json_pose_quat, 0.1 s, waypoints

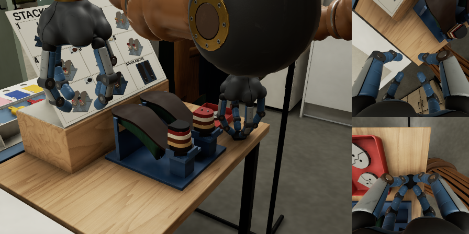R 359 -414 27, 0 0 -100, -63 77 0, 23, tips 0 -20 179, 23 0 179, 0 23 179, -25 0 180. L 529 40 268, 0 0 -100, -10 -99 0, 65, tips 0 42 179, 42 0 179, 0 -42 179, -42 0 179. Camera 59 504 529, 45 -78 -44, -87 -49 -1
{"right": {"position": [0.359, -0.414, 0.027], "rotation": [0.000, 0.336, -0.942, 0.001], "gripper": 0.023, "thumb": [0.000, -0.020, 0.179], "index": [0.023, 0.000, 0.179], "middle": [0.000, 0.023, 0.179], "ring": [-0.025, 0.000, 0.180]}, "left": {"position": [0.529, 0.040, 0.268], "rotation": [0.001, 0.999, -0.050, -0.001], "gripper": 0.065, "thumb": [0.000, 0.042, 0.179], "index": [0.042, 0.000, 0.179], "middle": [0.000, -0.042, 0.179], "ring": [-0.042, 0.000, 0.179]}}

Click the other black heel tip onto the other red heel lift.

{"right": {"position": [0.359, -0.414, 0.025], "rotation": [0.000, 0.336, -0.942, 0.002], "gripper": 0.015, "thumb": [0.000, -0.019, 0.178], "index": [0.022, 0.000, 0.179], "middle": [0.000, 0.015, 0.179], "ring": [-0.024, 0.000, 0.179]}, "left": {"position": [0.530, 0.040, 0.268], "gripper": 0.064}}
